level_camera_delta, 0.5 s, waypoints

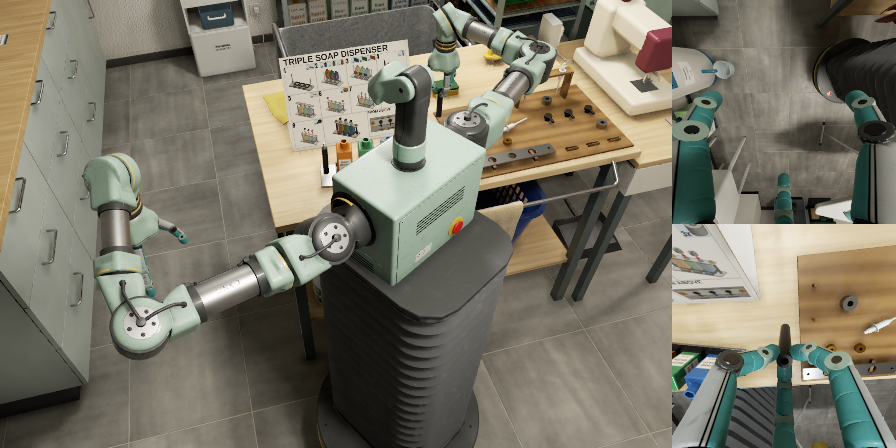R 281 1043 1500, 0 100 1, 93 0 -36, 11, tips 0 -13 146, 12 8 146, -11 7 146. L -431 914 748, 0 100 0, 73 0 69, 142, tips 0 82 147, 71 -41 147, -71 -41 147. Base. Camera 1231, -3 74 67, 100 4 0

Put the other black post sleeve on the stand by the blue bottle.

R391443347499570500489t500515492i482489489m517487488 L499500500 B500500500
